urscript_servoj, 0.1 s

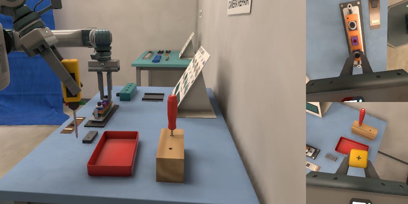R joints 111 84 -87 117 -92 83 -151, 552 -502 232, 52 4 -86, 8 -100 0, 42. L joints 91 11 -87 92 90 -93 -20, 586 -41 71, 0 0 -100, -98 19 0, 23. Torso joints 569. Camera 695 -1205 402, 8 95 -30, 100 -9 0
servoj([1.9362, 1.4739, -1.5172, 2.0396, -1.6113, 1.4442, -2.6414]) # right
rq_move(172) # right
servoj([1.5834, 0.1898, -1.5125, 1.6056, 1.5779, -1.6288, -0.3451]) # left
rq_move(209) # left
set_torso([0.569])

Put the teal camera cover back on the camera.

servoj([1.9375, 1.4740, -1.5159, 2.0402, -1.6105, 1.4461, -2.6411]) # right
rq_move(191) # right
servoj([1.5804, 0.1909, -1.5143, 1.6080, 1.5747, -1.6260, -0.3441]) # left
rq_move(255) # left
